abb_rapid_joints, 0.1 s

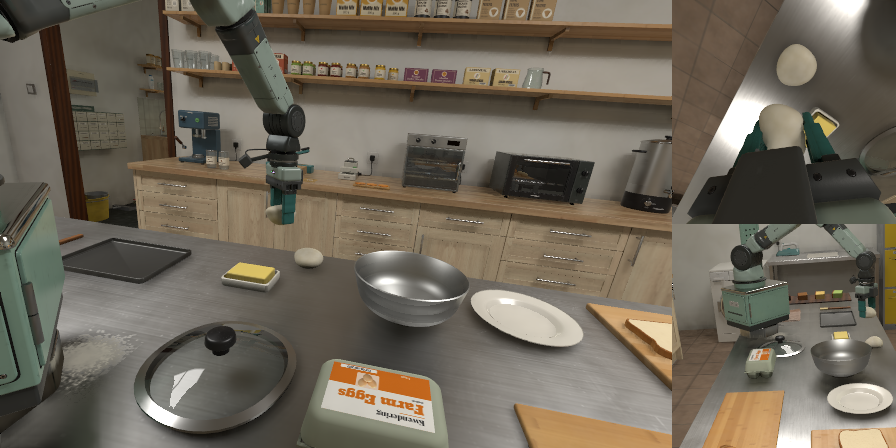R joints -23 53 2 85 -3 42 26, 513 199 130, 1 0 -100, 0 -100 0, 52. Camera 177 -503 353, 56 78 -29, 83 -56 8
MoveAbsJ [-22.8,53.2,2.1,84.8,-2.9,41.6,26.1], vmax, fine, tool0;
g_MoveTo 51.6;

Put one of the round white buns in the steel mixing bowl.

MoveAbsJ [-17.4,52.3,2.4,84.2,-3.4,42.2,21.3], vmax, fine, tool0;
g_MoveTo 51.0;
